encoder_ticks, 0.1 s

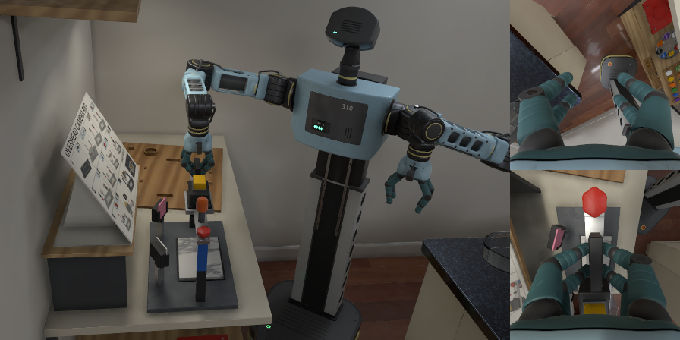R joints 106 59 -102 98 -80 100 91, 459 -306 281, -14 -8 -99, -61 80 2, 9, tips 19 -12 130, 19 13 130, -19 13 130, -19 -12 130. L joints 83 79 -62 126 -78 108 -41, 361 300 335, 0 0 -100, 0 -100 0, 60, tips 19 38 131, 19 -38 131, -19 -37 131, -19 38 131. Torso joints 765. Base. Camera 1579 399 978, -81 -37 -46, -45 89 9
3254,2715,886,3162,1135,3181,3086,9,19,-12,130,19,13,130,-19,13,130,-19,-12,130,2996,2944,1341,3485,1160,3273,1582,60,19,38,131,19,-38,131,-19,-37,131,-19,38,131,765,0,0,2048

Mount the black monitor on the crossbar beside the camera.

3250,2715,885,3163,1133,3175,3086,0,19,13,116,19,-29,97,-19,-29,97,-19,28,99,2996,2944,1341,3485,1160,3273,1582,60,19,39,131,19,-37,131,-19,-38,131,-19,38,131,765,0,0,2048
